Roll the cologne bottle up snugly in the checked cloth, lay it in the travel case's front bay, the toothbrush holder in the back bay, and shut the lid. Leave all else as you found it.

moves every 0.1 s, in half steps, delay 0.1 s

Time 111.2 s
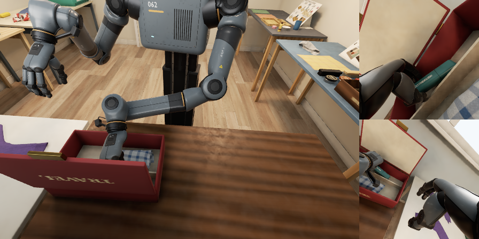C543 R398583376500600500476500403064t517506624i527587625m506587625r484587621e402593468 L457627320529589465515532594036t517478623i526426625m506427625r485428621e534587385

hold
Lt500507500
hold
L501496503t500508501
R497500501 L501480503t500508501
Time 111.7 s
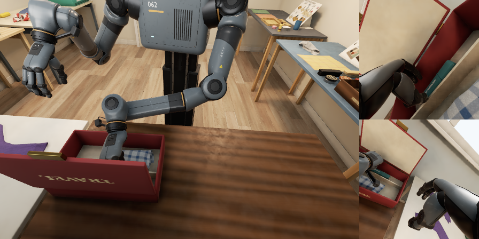C543 R398583376500600500476500403064t517506624i527587625m506587625r484587621e402593468 L457627320529589465515532594037t517480623i526426625m506426625r485428621e534587385

R496500502 L500458500
R493500503 L498434499t500498500m500499500r500497500
R492500502 L500422500t500496500
R492500502 L498416496t500495500
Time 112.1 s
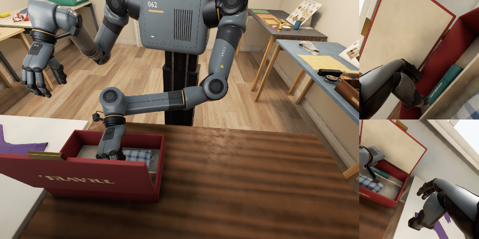C543 R397583376500600500476500403064t517506624i527587625m506587625r484587621e402593468 L457619320529589465515532594044t517487624i526426625m506426625r485427621e534586384

R491500503 L493412496501500503500e491478477
R491500503 L487406494505498511500e487474477
R488498504 L483400489510498514500i500499500e477470480
R486498503 L479398488510498517500e471468483
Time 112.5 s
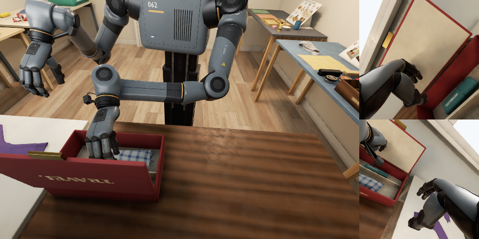C543 R395583376500600500476501403064t517506624i527587625m506587625r484587621e402593468 L455600319526591467513531594040t517482624i526426625m506425625r485425621e533582379

R485500504 L479398488509498516500e467464480
R488500504 L477398487509498516500
R488500504 L478398485509498518500
R489500502 L480400484509498518500e478438468
